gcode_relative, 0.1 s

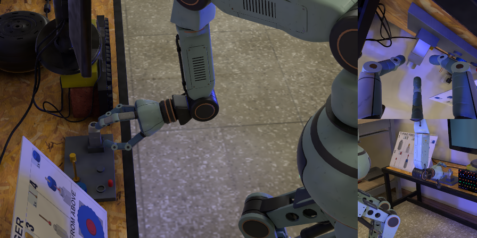R 513 -93 86, 90 36 -26, -37 93 1, 54, tips 0 -35 147, 30 17 147, -30 17 146. Camera 87 908 1102, 17 -72 -67, -97 -25 2

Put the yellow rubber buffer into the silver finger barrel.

G91 G1 X10.0 Y4.0 Z-3.6 A0.0 B0.0 C0.0 S53.4
